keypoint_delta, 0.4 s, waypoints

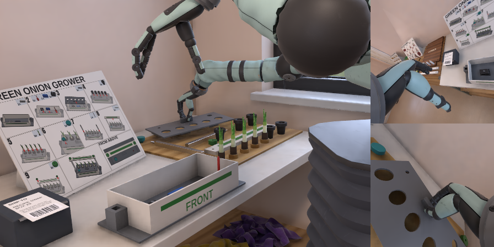R -13 367 1515, 0 100 0, -77 0 64, 5, tips 14 31 103, 14 50 105, 3 47 103. L -28 86 704, 0 100 0, 100 0 4, 81, tips 13 10 103, 18 -89 104, 3 -90 105. Base. Camera 421, -1 25 97, 100 5 0

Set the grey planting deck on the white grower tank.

R502411492500499508503499493t497526487i503484493m501490495 L501500500499500499499500499 B500500500
